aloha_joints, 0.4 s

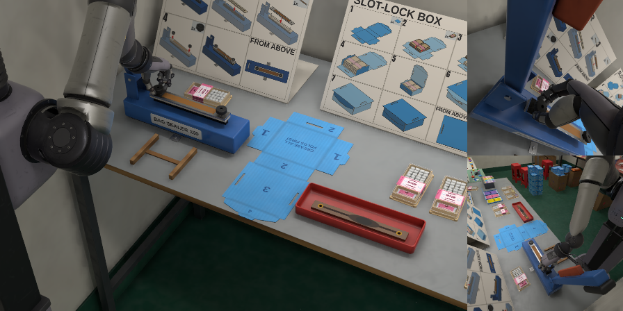R joints 129 -11 25 97 88 33 -62, 542 11 94, 0 0 -100, 97 -26 0, 18, tips 11 24 104, 20 54 105, 4 54 105, -8 36 47. Torso joints 772. Camera -685 -938 1239, 64 38 -67, 49 -87 -3
[2.252, -0.189, 0.431, 1.688, 1.532, 0.575, -1.084, 0.22, 0.011, 0.024, 0.104, 0.020, 0.054, 0.105, 0.004, 0.054, 0.105, -0.008, 0.036, 0.047, 0.772]

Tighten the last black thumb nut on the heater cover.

[2.252, -0.190, 0.432, 1.685, 1.533, 0.575, -1.086, 0.33, 0.011, 0.019, 0.104, 0.021, 0.059, 0.105, 0.004, 0.060, 0.105, -0.008, 0.035, 0.047, 0.772]
